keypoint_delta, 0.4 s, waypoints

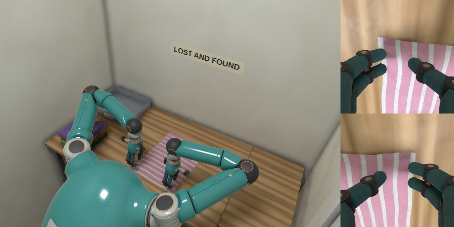R 47 1031 771, 0 100 0, -55 0 -84, 29, tips 0 -23 146, 12 23 146, -12 22 146. L -133 1033 893, 0 100 0, 55 0 83, 28, tips 0 23 145, 12 -22 147, -12 -22 147. Base. Camera 1885, 2 63 78, 100 -4 0

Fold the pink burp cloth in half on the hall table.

R498504498498500496502500504t500502500i500498500m500498500 L497504498500500496504500504t500499499i500501500m500498501 B500500500
